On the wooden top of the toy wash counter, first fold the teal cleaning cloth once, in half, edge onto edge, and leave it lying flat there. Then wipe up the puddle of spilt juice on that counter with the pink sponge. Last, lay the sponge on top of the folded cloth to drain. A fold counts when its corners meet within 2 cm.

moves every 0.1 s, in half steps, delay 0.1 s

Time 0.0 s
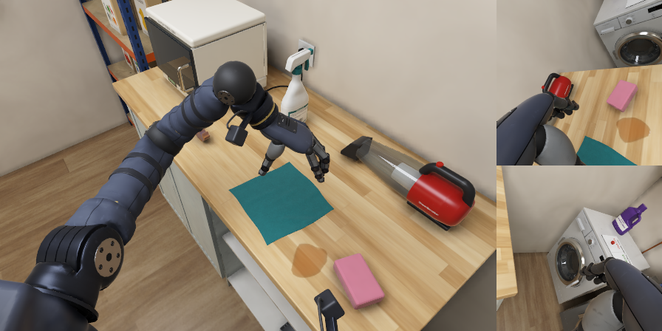C546 R533636261500600500599500485096t515488623i521606624m504606625r487607622l472604602e479591189 L512622361500600500401500515096t515512623i521394624m504394625r487393622l472396602e439627397

hold
R500496500 L500496500
R500486500e500486500 L500486500e500486500
R498474499e500472500 L498472499e500474500
R498462499e500462500 L498462499e500462500
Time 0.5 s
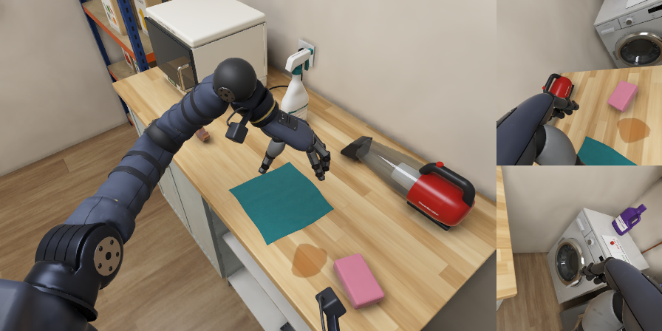C546 R533634262500600500599500485096t515488623i521606624m504606625r487607622l472604602e479590189 L512619361500600500401500515096t515512623i521394624m504394625r487393622l472396602e439626397

R498452499e500458500 L498454499e499452502
R500446500e499452502 L500446500e499444502
R500452500e499454502 L500452500e500452500
R500460500e500460500 L500458500e500460500
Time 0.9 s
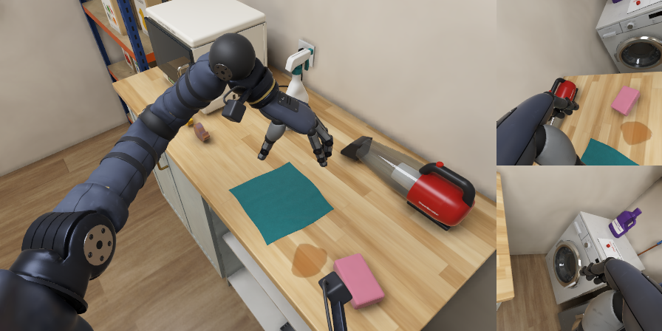C546 R533623261500600500599500485096t515488623i521606624m504606625r487607622l472604602e479580189 L512609361500600500401500515096t515512623i521394624m504394625r487393622l472396602e439615397

R500462500e500462500 L500462500e500462500
R500462500e500462500 L500464500e500464500
R500462500e500462500 L500462500e500462500
R498462499e500462500 L498460499e500462500
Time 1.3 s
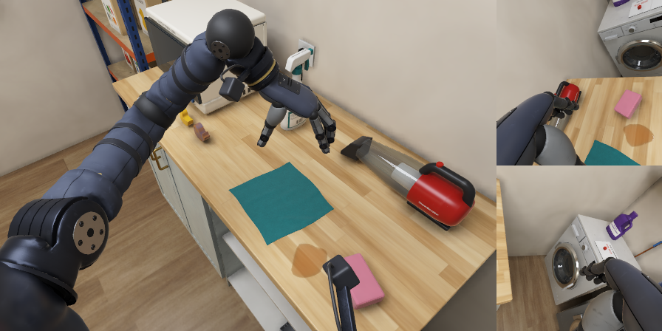C546 R533615261500600500599500485096t515488623i521606624m504606625r487607622l472604602e479571189 L512600361500600500401500515096t515512623i521394624m504394625r487393622l472396602e439607397

R498462499e500462500 L498462499e500462500
R500464500e500462500 L501464498e500464500
R500462500e500462500 L501462498e500462500
R500462500e500462500 L500460500e500462500
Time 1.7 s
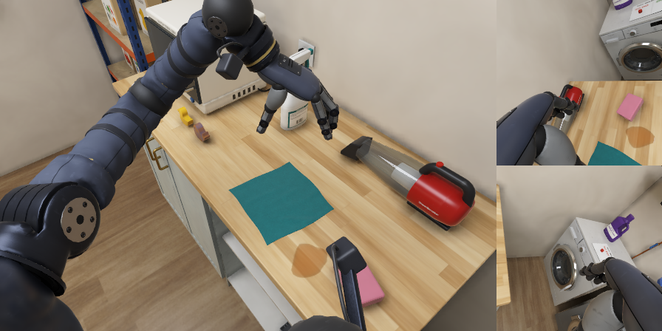C546 R533606262500600500599500485096t515488623i521606624m504606625r487607622l472604602e479563189 L512592361500600500401500515096t515512623i521394624m504394625r487393622l472396602e439598397

R500462500e501464498 L500462500e500464500
R498470499e501464498 L498470499e501474498
R498482499e501474498 L498482499e502488497
hold
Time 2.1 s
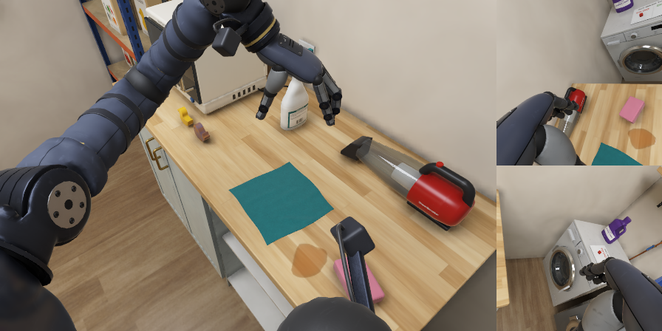C546 R532599262500600500599500485096t515488623i521606624m504606625r487607622l472604602e479554189 L512585361500600500401500515096t515512623i521394624m504394625r487393622l472396602e439590397

hold
hold
hold
hold
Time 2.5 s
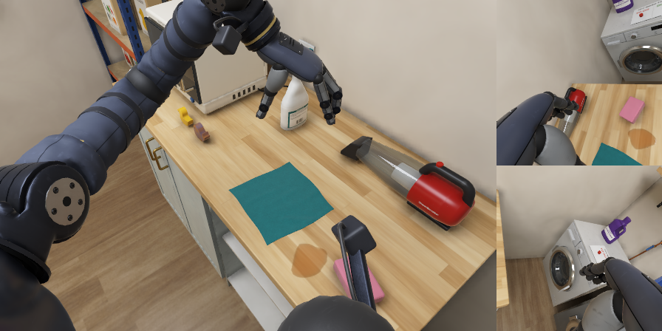C546 R533599261500600500599500485096t515488623i521606624m504606625r487607622l472604602e479553189 L512584361500600500401500515096t515512623i521394624m504394625r487393622l472396602e439590397

L493520510500498500500t500494501i500506501m500507500r500507500l500505503
L487546518500496500500t500489501i500512501m500512500r500512500l500509505
R502500501 L484568525500494500500t500489501i500513501m500512500r500512500e494594481
L481580533500492500500t500487500i500512500m500512500r500512500l501510504e467586484
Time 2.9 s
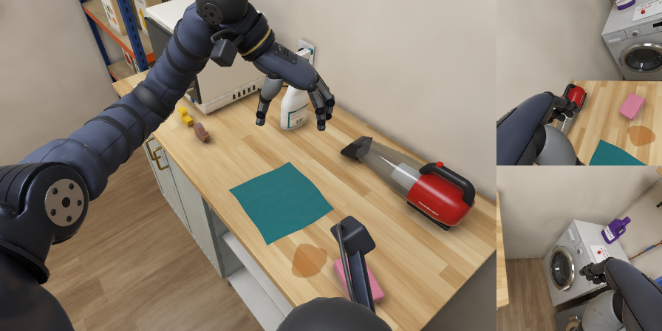C546 R532599261500600500599500485096t515488623i521606624m504606625r487607622l472604602e479553189 L511589363501600499401501514091t515507624i521401626m504400625r488399622l472400605e440599395

L477586535502492501500t500488500i500511500m500512500r500512500l501510503e445572487
L474586536502492501500t500488500i500511500m500512500r500512500l501509502e439566482
L474584533502492501500t500487500i500511500m500512500r500512500l500513501e446572473
L475586534500492500500t500499500i500502500m500504500r500506500l500506500e449574465
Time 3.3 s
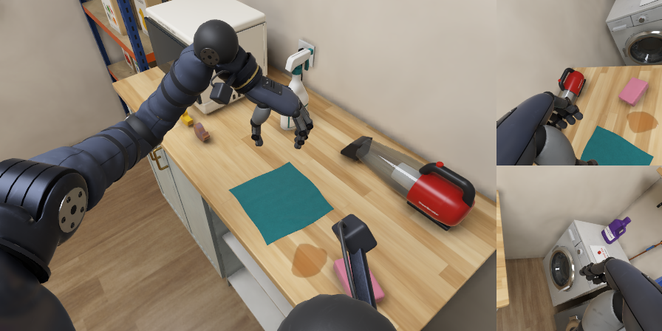C546 R533599262500600500599500485096t515488623i521606624m504606625r487607622l472604602e479553189 L505610372500600500400500507058t515490624i521417626m504417625r488416622l473414609e430617391

L478586534500492500500t500491499i500504499m500502499r500505500l500506500
L478586534502492501500t500499500i500504500m500503500r500503500l500501500
L479588532502492501500t500496500m500505500r500504500l500503500
L480588530500490500500t500497500i500504500
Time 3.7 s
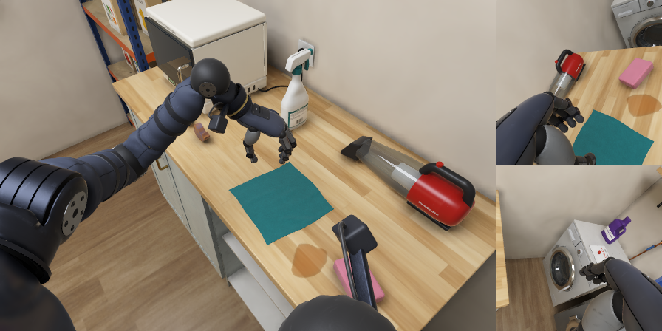C546 R533599262500600500599500485096t515488623i521606624m504606625r487607622l472604602e479553189 L500630380500600500400500500046t515483624i521423625m504422625r488423622l473421609e418632383

L481590526500490500500t500491499i500504499m500501499l500502500
L484592523502492501500t501479496i500510498m500504499
L487594518502492501500t500498500i500501500m500501500
L491594513501492498500t500506501i500497501
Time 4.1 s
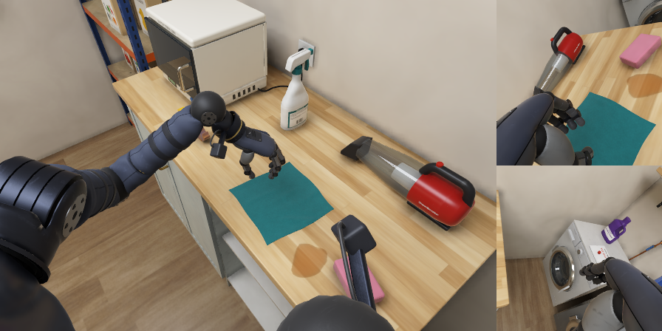C546 R533599261500600500599500485096t515488623i521606624m504606625r487607622l472604602e479553189 L497650385500600500400500493027t516471623i521431624m504426624r488425622l473423609e408642373

L494588508501492498500
L496580505500492500500
L499564502500492500500
L500546500
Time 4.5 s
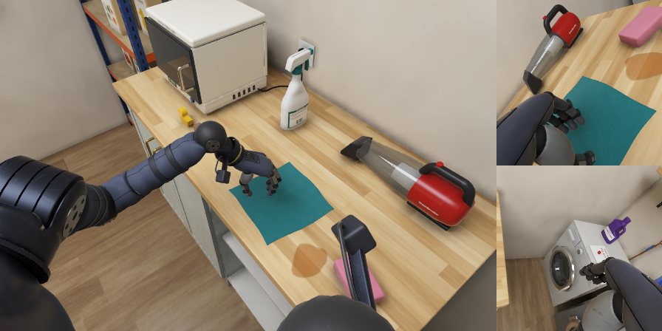C546 R533599261500600500599500485096t515488623i521606624m504606625r487607622l472604602e479553189 L495667387500600500401500488039t515480624i521426625m504426625r488425622l473423609e401647364

L500524500
L498508499500498500500
hold
hold
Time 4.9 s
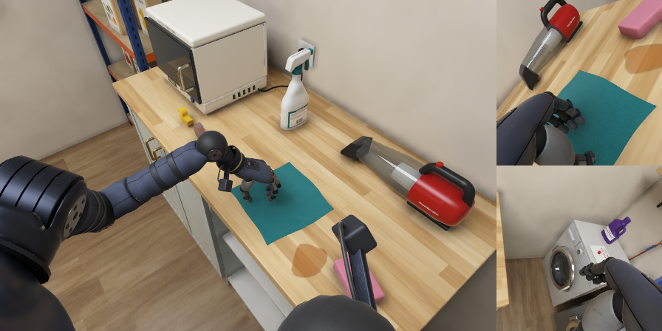C546 R533599261500600500599500485096t515488623i521606624m504606625r487607622l472604602e479553189 L495674387500600500401500485040t515481624i521426625m504426625r488425622l473423609e400649361

hold
hold
L502518501501500498500
L502534501502500497500
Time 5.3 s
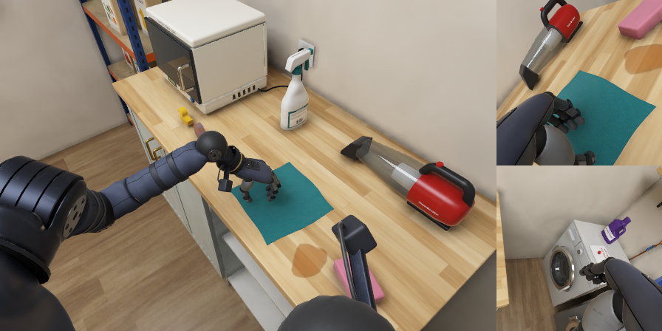C546 R533599261500600500599500485096t515488623i521606624m504606625r487607622l472604602e479553189 L495674387500600500401500485040t515481624i521426625m504426625r488425622l473423609e400649361

L500536500
L498528499
L498520499
L500514500
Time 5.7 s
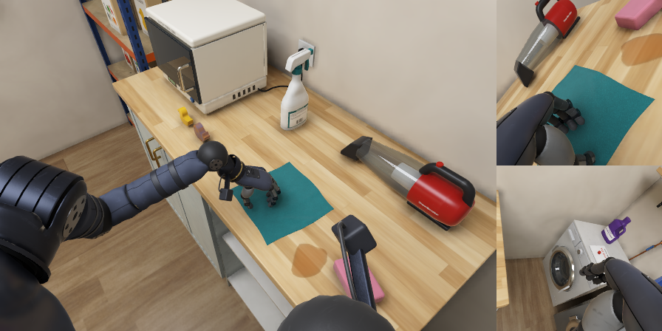C546 R533599261500600500599500485096t515488623i521606624m504606625r487607622l472604602e479553189 L496681387501600501401501485040t515481624i521426625m504426625r488425622l473423609e399651358

L500510500
L500506500
hold
hold
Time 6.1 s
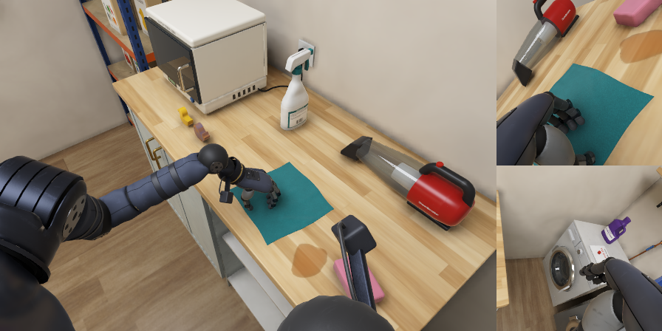C546 R532599261500600500599500485096t515488623i521606624m504606625r487607622l472604602e479553189 L496683387501600501401501485040t515481624i521426625m504426625r488425622l473423609e399651357

hold
L493502500
L482502497
L472502494
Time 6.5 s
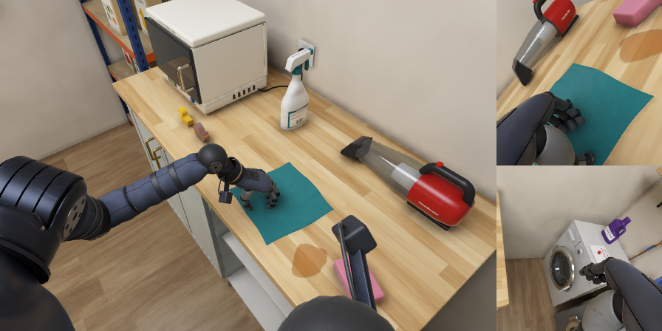C546 R533599261500600500599500485096t515488623i521606624m504606625r487607622l472604602e479553189 L495683387501600501401501485039t515480624i521426625m504426625r488425622l473423609e398651357

L466502492
L461502492
L459502492
L456502493
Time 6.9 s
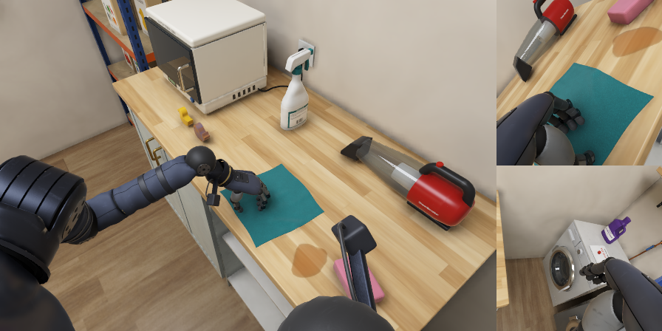C546 R533599261500600500599500485096t515488623i521606624m504606625r487607622l472604602e479553189 L487683385501600501401502485039t515480624i521425625m504426625r488425622l473423609e392650354

L457502491t500502501
L466502492
L475502494
L484504498
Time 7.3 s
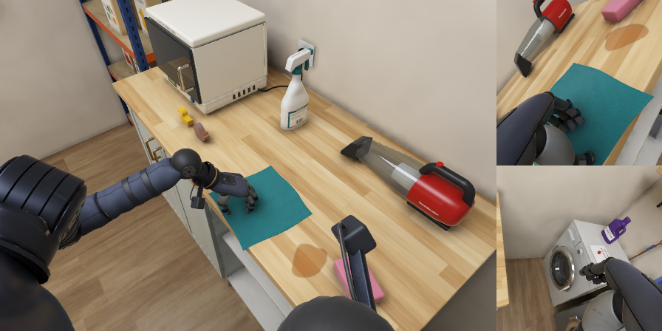C546 R532599261500600500599500485096t515488623i521606624m504606625r487607622l472604602e479553189 L479683384501600501401502485039t515480625i521425625m504426625r488425622l473423609e384648350

hold
Lt500503500
hold
L500500500500500497500
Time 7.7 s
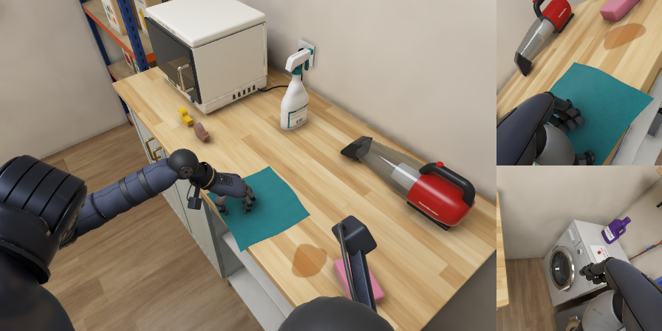C546 R533599261500600500599500485096t515488623i521606624m504606625r487607622l472604602e479553189 L478683384501600501401501485039t515479625i521425625m504426625r488425622l473423609e382648350

L498490499501498491500t499504500
L496478495507496483500
L496470482510496475500t500500499e465498452
L497472470512494469500t500498500e453490446
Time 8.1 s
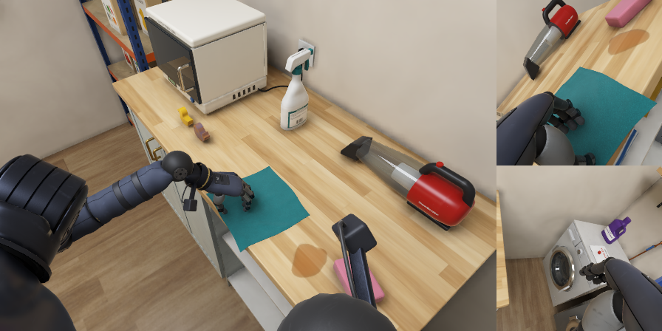C546 R533599262500600500599500485096t515488623i521606624m504606625r487607622l472604602e479553189 L478680383510599505402511483042t514483625i521425625m504426625r488425622l473423609e380648346

L497482460514492468500e449486438
L500492453514492468500e452484430
L501498451512492467500e457482429
L501500451512494467500e462480430
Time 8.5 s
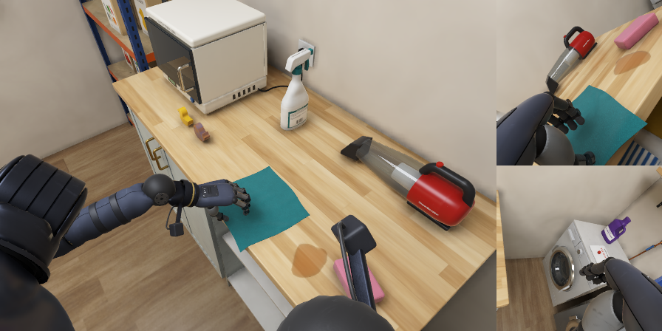C546 R532599261500600500599500485096t515488623i521606624m504606625r487607622l472604602e479553189 L478676376530594514407533481040t515481624i521425625m504426625r488425622l473423609e370646333

L501500451514494468500e471484427
L500502453514492468500e477482436
L500512456512492467500e477478464
L498524459512492467500
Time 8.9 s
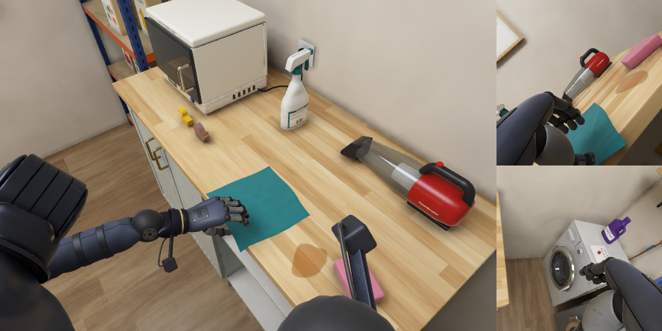C546 R533599261500600500599500485096t515488623i521606624m504606625r487607622l472604602e479553189 L479676364554580527422559481040t515481625i521425625m504426625r488425622l473423609e363642317

L498534469510494473500
L501538478508496479500e497496542
L512536494e509510546
L520532507502498497500e518518536
